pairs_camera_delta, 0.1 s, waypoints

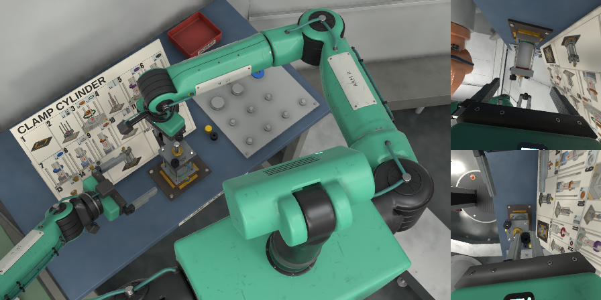R -150 -37 1368, -5 42 91, -74 -62 25, 19. L -218 61 1396, 72 -50 49, -67 -68 29, 110. Base. Camera 1436, 4 -42 -91

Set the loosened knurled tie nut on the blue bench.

R: position x=+23 y=-15 z=-1 rotation rx=-1.0 ry=+5.7 rz=+11.5 grip=-8 | L: position x=+0 y=+0 z=+0 rotation rx=-0.5 ry=-0.2 rz=-0.2 | base forward=+0 left=+0 turn_left=+0.0
